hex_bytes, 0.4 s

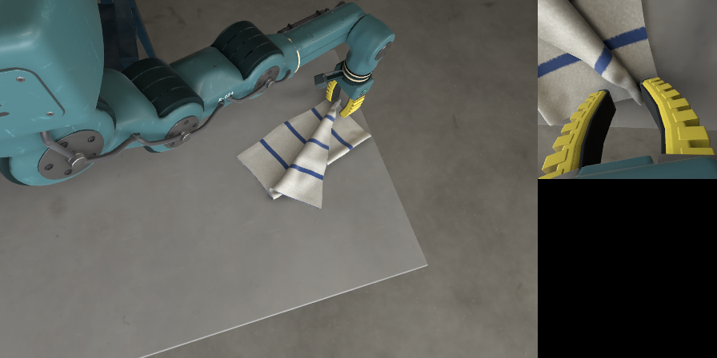R 257 797 511, 0 100 0, -57 0 82, 33. Camera 817, 9 93 36, 100 -10 0

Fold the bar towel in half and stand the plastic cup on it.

8FC76455C800800800A6F
